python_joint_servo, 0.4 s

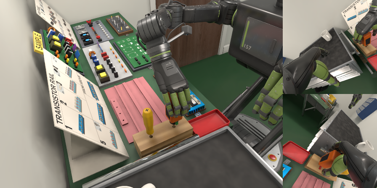R joints 101 7 -79 54 114 -76 -36, 546 71 984, 0 0 -100, 9 100 0, 70, tips 15 4 124, 21 89 126, 4 90 125, -13 90 122, -28 92 108. L joints 102 50 -46 98 76 -115 38, 458 289 1124, 0 0 -100, -100 0 0, 96, tips 15 12 123, 21 -106 124, 4 -106 125, -13 -107 122, -28 -104 102. Torso joints 274. Base. Camera 814 425 1431, -30 -67 -68, -87 49 -10
right.servo_j([1.766, 0.114, -1.378, 0.944, 1.984, -1.324, -0.624])
right.gripper.move(0.070)
right.move_thumb(0.015, 0.004, 0.124)
right.move_index(0.021, 0.089, 0.126)
right.move_middle(0.004, 0.090, 0.125)
right.move_ring(-0.013, 0.090, 0.122)
right.move_little(-0.028, 0.092, 0.108)
left.servo_j([1.785, 0.874, -0.809, 1.703, 1.332, -2.011, 0.671])
left.gripper.move(0.096)
left.move_thumb(0.015, 0.012, 0.123)
left.move_index(0.021, -0.106, 0.124)
left.move_middle(0.004, -0.106, 0.125)
left.move_ring(-0.013, -0.107, 0.122)
left.move_little(-0.028, -0.104, 0.102)
torso.move(0.274)
base.move(0.000, 0.000, 0.000)

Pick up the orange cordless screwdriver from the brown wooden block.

right.gripper.move(0.058)
right.move_thumb(0.015, 0.010, 0.124)
right.move_index(0.021, 0.083, 0.126)
right.move_middle(0.004, 0.082, 0.125)
right.move_ring(-0.013, 0.082, 0.122)
right.move_little(-0.028, 0.083, 0.109)
